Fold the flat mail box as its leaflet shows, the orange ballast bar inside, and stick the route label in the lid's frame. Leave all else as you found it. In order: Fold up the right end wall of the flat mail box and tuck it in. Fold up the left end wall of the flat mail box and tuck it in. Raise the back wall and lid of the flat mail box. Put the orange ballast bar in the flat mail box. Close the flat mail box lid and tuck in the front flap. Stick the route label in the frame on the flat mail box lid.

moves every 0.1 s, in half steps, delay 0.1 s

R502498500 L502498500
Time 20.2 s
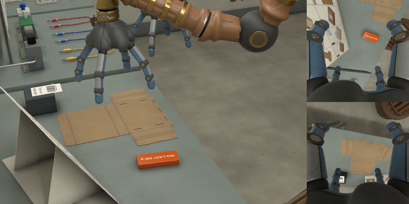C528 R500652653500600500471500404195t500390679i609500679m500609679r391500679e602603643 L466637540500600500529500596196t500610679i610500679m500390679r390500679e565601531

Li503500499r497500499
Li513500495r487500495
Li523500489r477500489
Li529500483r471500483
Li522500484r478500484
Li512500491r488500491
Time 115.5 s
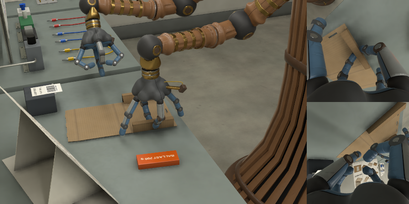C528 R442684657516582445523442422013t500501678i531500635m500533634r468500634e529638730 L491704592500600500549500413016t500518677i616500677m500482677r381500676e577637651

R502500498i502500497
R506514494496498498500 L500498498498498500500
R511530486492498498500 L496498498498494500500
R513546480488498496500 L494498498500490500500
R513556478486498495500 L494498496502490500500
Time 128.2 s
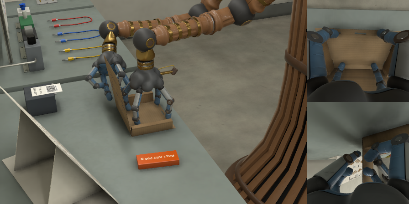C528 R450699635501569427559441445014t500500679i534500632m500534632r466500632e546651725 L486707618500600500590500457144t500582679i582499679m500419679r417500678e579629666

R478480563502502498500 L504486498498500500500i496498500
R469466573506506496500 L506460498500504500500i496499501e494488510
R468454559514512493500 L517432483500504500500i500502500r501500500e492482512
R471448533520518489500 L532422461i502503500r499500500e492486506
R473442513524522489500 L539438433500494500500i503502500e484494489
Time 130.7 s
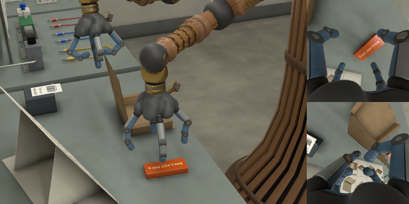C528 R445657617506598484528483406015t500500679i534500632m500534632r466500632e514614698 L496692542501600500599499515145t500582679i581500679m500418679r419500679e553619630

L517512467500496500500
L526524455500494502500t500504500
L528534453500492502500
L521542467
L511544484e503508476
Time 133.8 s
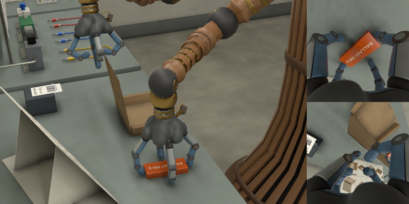C528 R445657617506598484528483406015t500500679i534500632m500534632r466500632e514614698 L501707531500600500598500520130t500575679i564500679m500425679r437500679e555624621

Li494500500r506500500
Li494500500r506500500
Li494500500r506500500
Li494500500r506500500
Li494500500r506500500
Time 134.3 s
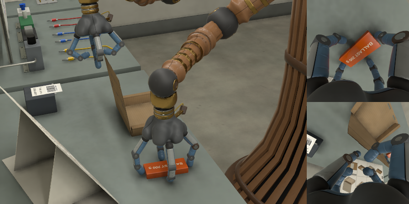C528 R445657617506598484528483406015t500500679i534500632m500534632r466500632e514614698 L501707531500600500598500520130t500575679i555500679m500425679r445500679e555624621

Li494500500r506500500
Li494500500r506500500
Li494500500r506500500
Li494500500r506500500
Li494500500r506500500
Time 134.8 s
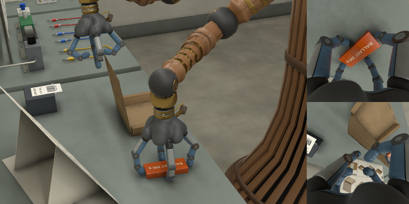C528 R445657617506598484528483406015t500500679i534500632m500534632r466500632e514614698 L501707531500600500598500520130t500575679i546500679m500425679r454500679e555624621

Li494500500r506500500
Li494500500r506500500
Li494500500r506500500
Li494500500r506500500
Li494500500r506500500
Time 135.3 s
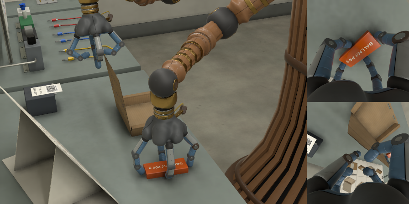C528 R445657617506598484528483406015t500500679i534500632m500534632r466500632e514614698 L501707531500600500598500520130t500575679i537500679m500425679r463500679e555624621

Lt500499500i497500499m500502500r503500499
Lt500490499i486500493m500515499r514500493
Lt500481497i475500486m500528496r526500486
L502486500t500475496i467500482m500536493r533499482
L502458502t500477496
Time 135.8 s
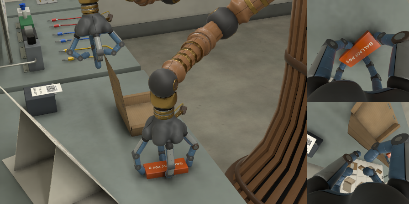C528 R445657617506598484528483406015t500500679i534500632m500534632r466500632e514614698 L501706531500600500598500520124t500571679i534500679m500428679r465500679e555624620

L502434512500504500500
L501424530500514500500i469501483e489480526
L500436548500524500500e497488538
L502464562500530498500e510504542
L503488570500536498500e520516543
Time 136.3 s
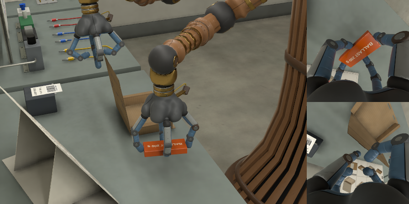C528 R445657617506598484528483406015t500500679i534500632m500534632r466500632e514614698 L501691539499600500600501507124t500571678i534500678m500428679r466500679e554621628

L503494572500538500500e524518543
L503494570500536500500e526518541
L505494570500536498500e527518537
L505496572502536498500e529518535
L503496572502536498500e529516533
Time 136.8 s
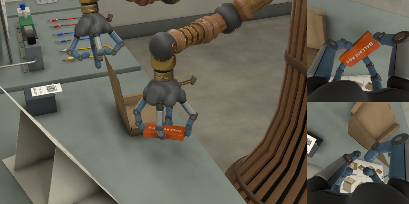C528 R445657617506598484528483406015t500500679i534500632m500534632r466500632e514614698 L502690558500600499596500472124t500571678i534500678m500428679r466500679e563627642

L501494570500536500500e527514531
L497496570502536500500e527512529
L493496570502536500500e523510523
L487498570500536500500e519508521
L481498569500536500500e515506519
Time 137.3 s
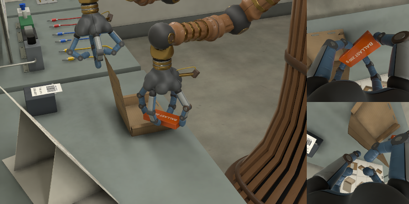C528 R445657617506598484528483406015t500500679i534500632m500534632r466500632e514614698 L501689578500600499580500440124t500571678i534500678m500428679r466500679e573632652

L479498569502536498500e511502514
L477500569502536498500e508500512
L475500569502536500500e508500512
L475500569500536502500e508500512
L477502569500536502500e508498510
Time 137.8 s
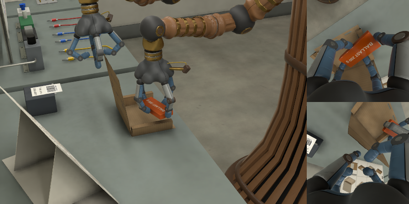C528 R445657617506598484528483406015t500500679i534500632m500534632r466500632e514614698 L494689598501600500554499416124t500571678i534500678m500428679r466500679e578634658

L477506567502534500500i469500484e504498508
L478518559502528500500e498496504
L476524547500520500500
L483524533500512502500
L489518520502506502500
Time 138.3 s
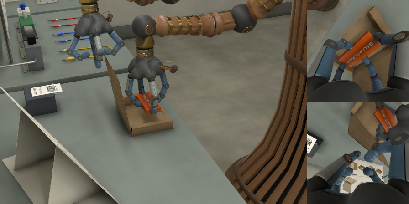C528 R445657617506598484528483406015t500500679i534500632m500534632r466500632e514614698 L487694614501600499530499405124t500571678i534499678m500428679r466500679e580634661

hold
hold
hold
hold
L502514500
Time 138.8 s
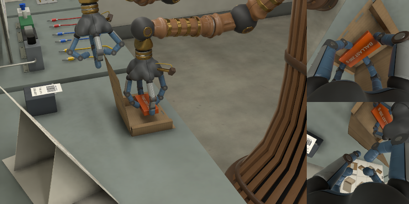C528 R445657617506598484528483406015t500500679i534500632m500534632r466500632e514614698 L486696616500600500529500404124t500571678i534499678m500428679r466500679e580635660

L504530500
L504532498
L504526498
L502520498
L502512500e494496498
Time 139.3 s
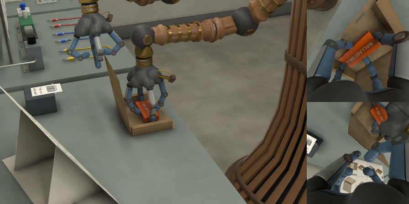C528 R445657617506598484528483406015t500500679i534500632m500534632r466500632e514614698 L486704616501600500529500404124t500571678i534499678m500428679r466500679e582637659

L502506500
L502502500
hold
hold
L504500500
L504504500
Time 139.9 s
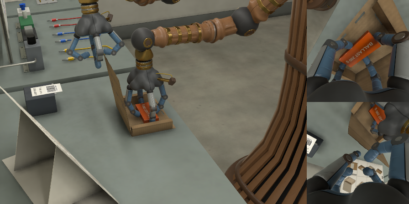C528 R445657617506598484528483406015t500500679i534500632m500534632r466500632e514614698 L486706616500600500529500404124t500571678i534499678m500428679r466500679e582637659

L502502498
Li470499484r531500484
hold
hold
Lt500513500i505500499m500488500r495500499
Lt500519499m500487499
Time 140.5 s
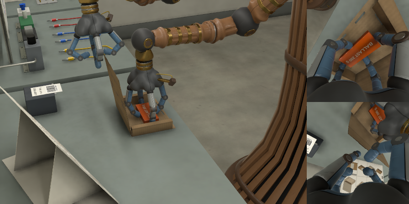C528 R445657617506598484528483406015t500500679i534500632m500534632r466500632e514614698 L486706616500600500529500404124t500571678i534499678m500428679r466500679e582637658

Lt500522498i505500499m500487499r495500499
Lt500506500i506500500m500493500r493500500
Lt500493501i507500501m500501501r493500501
Lt500489501m500504501
Lr498500501
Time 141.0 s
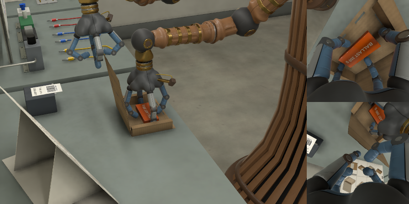C528 R445657617506598484528483406015t500500679i534500632m500534632r466500632e514614698 L486707616500600500529500404149t500584678i543499678m500416679r456500678e582637658

Lm500503500
hold
hold
R508498490 L502484500
R517500479502500500500 L502470500
R523502471 L504462500
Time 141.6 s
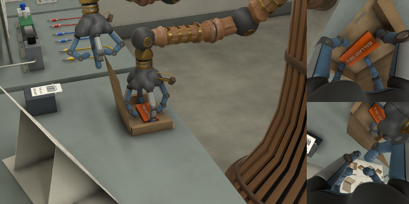C528 R446657616506598484528483406015t500500679i534500632m500534632r466500632e514614698 L485704616500600500529500404141t500580678i545499678m500420679r455500679e582637659

R523502467504500500500 L508462498
R523500467 L512468494
R519500473 L516478493e496494504
R515500481502500500500 L512490494
R513498486
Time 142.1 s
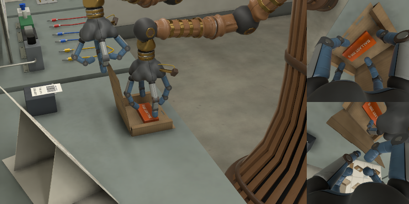C528 R450658608506599486528485405015t500500679i534500632m500534632r466500632e515613692 L488697615500600500529500404141t500580678i545499678m500420679r455500679e582636661

R506498492
R504500498 L502498500
hold
hold
hold
L502498498e499512480
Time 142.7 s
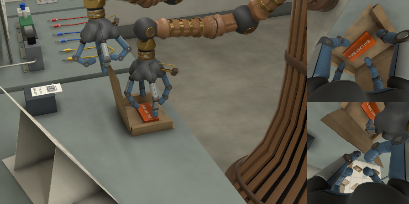C528 R452658606507599487528486405015t500500679i534500632m500534632r466500632e516613690 L488696615500600500529500404141t500580678i545499678m500420679r455500679e582636661

Le505526462
Le506530456
Le506526456
Le506524456
Le504522456
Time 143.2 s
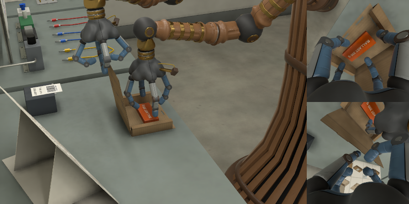C528 R452658606507599487528485405015t500500679i534500632m500534632r466500632e516613690 L488696615500600499529499404141t500580678i545499678m500420679r455500679e584642653

Le502520458
Le502516458
Le502514458
Le502512460
Le499512462
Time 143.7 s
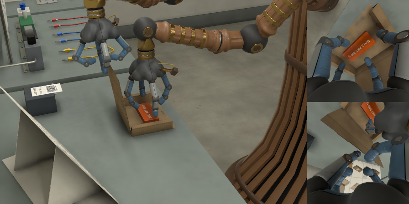C528 R452658606507599487528485405015t500500679i534500632m500534632r466500632e516613690 L488696615500600499529499404141t500580678i545499678m500420679r455500679e587648641

Le499510462
Le497508464
Le497506464
Le497506464
Le497504466
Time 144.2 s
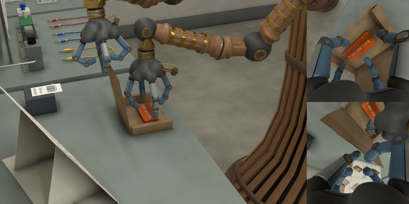C528 R452658606507599487528485405015t500500679i534500632m500534632r466500632e516613690 L488696615500600499529499404141t500580678i545499678m500420679r455500679e588652631

Le497504466
Le495502468
Le495502468
Le495500468
Le495500468
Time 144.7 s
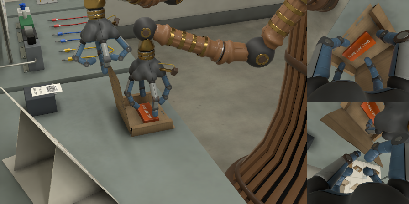C528 R452658606507599487528485405015t500500679i534500632m500534632r466500632e516613690 L488696615500600499529499404141t500580678i545499678m500420679r455500679e589654622

Le495500468
Le495498470
Le493498470
Le493498470
Le493496468
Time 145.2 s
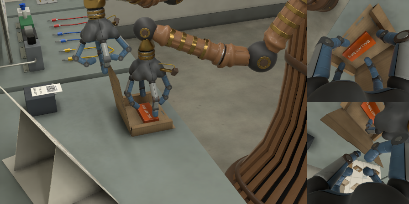C528 R452658606507599487528486405015t500500679i534500632m500534632r466500632e516613690 L488696615500600499529499404141t500580678i545499678m500420679r455500679e589654614

Le493494468
Le493494470
Le493494470
Le491494468
Le491492466
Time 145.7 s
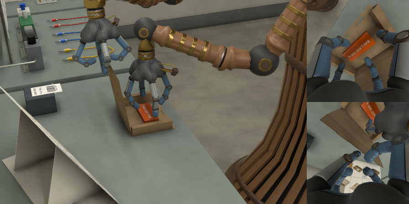C528 R452658606507599487528486405015t500500679i534500632m500534632r466500632e516613690 L488696615500600500529499404141t500580678i545499678m500420679r455500679e588654605

Le491492466
Le491490468
Le491490468
Le489488466
Le489488464
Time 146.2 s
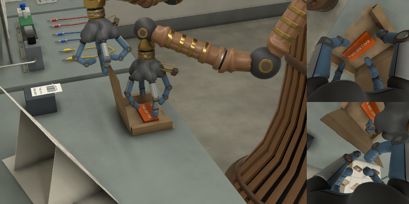C528 R452658606507599487528486405015t500500679i534500632m500534632r466500632e516613691 L488696615500600500529500404141t500580678i545499678m500420679r455500679e588652597

Le489486464
Le487484463
Le487482461
Le487482461
L504496500t500495501i498501501m500503500r503500500e489482462
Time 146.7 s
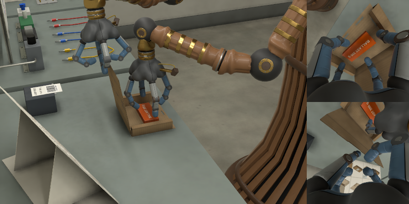C528 R452658606507599487528486405015t500500679i534500632m500534632r466500632e516613691 L488696615500600500529500404141t500580678i545499678m500420679r455500679e586649587

L512490492506508502500t500490501i493501501m500509500r508500500e505494468
L521480483512516504500t500487500i489500500m500512500r512500500
L529474477516524507500t500488500i487500500m500512500r512500500
L533470471520528509500t500488500i487500500m500512500r513500500
L533476469520528511500t500488500i487500500m500512500r513500500
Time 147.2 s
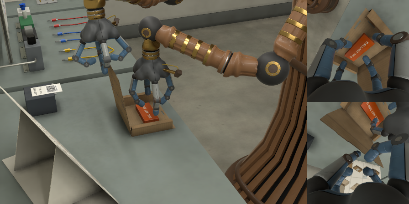C528 R452658606507599487528486405015t500500679i534500632m500534632r466500632e516613691 L492693612497600507518507402116t500566679i535500679m500431679r466500679e591650579

L527486469520528513500t500488500i487500500m500512500r513500500
L523494469519528515500t500487500i486500499m500512500r513500499
L521500469519528515500t500487500i493500499m500512500r507500499
L519502469519528517500t500487500i494500499m500512500r505500499
L517502469519526517500t500487500m500512500
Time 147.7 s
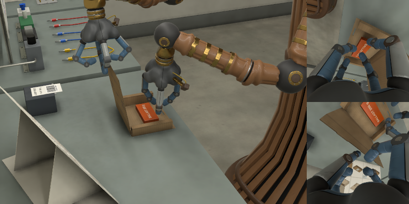C528 R452658606507599487528486405015t500500679i534500632m500534632r466500632e516613690 L498689604488595528488526404078t500546679i516500679m500449679r484500679e605656576

L517502471519526517500t500487500m500512500
L517502471519526517500t500487500m500512500
L517506471519526517500t500487500m500513500
L517510473519524517500t500487499m500513499
L513520480516518513500t500489499m500513499
